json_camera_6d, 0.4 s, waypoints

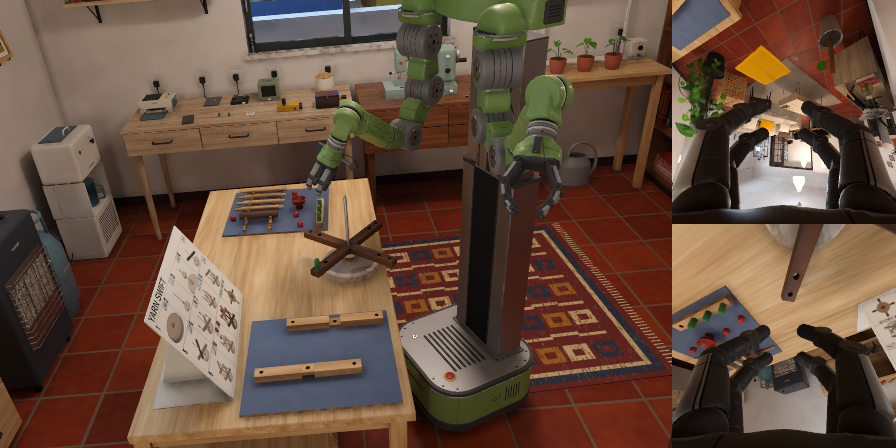R -58 -119 1830, -38 79 47, -36 35 -87, 29, tips 19 -22 146, 18 23 147, -18 22 146, -18 -22 147. L 382 -31 1147, -25 95 -21, 90 15 -40, 37, tips 19 27 146, 18 -26 146, -18 -26 146, -18 26 147. Base. Camera 1032, -7 -87 -50
{"right": {"position": [-0.058, -0.119, 1.830], "rotation": [0.853, 0.499, -0.153, -0.358, 0.346, -0.867], "gripper": 0.029, "thumb": [0.019, -0.022, 0.146], "index": [0.018, 0.023, 0.147], "middle": [-0.018, 0.022, 0.146], "ring": [-0.018, -0.022, 0.147]}, "left": {"position": [0.382, -0.031, 1.147], "rotation": [0.345, 0.286, 0.894, 0.905, 0.151, -0.398], "gripper": 0.037, "thumb": [0.019, 0.027, 0.146], "index": [0.018, -0.026, 0.146], "middle": [-0.018, -0.026, 0.146], "ring": [-0.018, 0.026, 0.147]}, "base": [0.000, 0.000, 0.000]}

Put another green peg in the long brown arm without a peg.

{"right": {"position": [-0.065, -0.127, 1.980], "rotation": [0.774, 0.571, -0.275, -0.551, 0.392, -0.737], "gripper": 0.029, "thumb": [0.019, -0.023, 0.146], "index": [0.018, 0.023, 0.146], "middle": [-0.018, 0.022, 0.147], "ring": [-0.018, -0.022, 0.147]}, "left": {"position": [0.382, -0.032, 1.147], "rotation": [0.345, 0.286, 0.894, 0.905, 0.150, -0.398], "gripper": 0.037, "thumb": [0.019, 0.026, 0.146], "index": [0.018, -0.026, 0.146], "middle": [-0.018, -0.025, 0.146], "ring": [-0.018, 0.026, 0.147]}, "base": [0.000, 0.000, 0.000]}
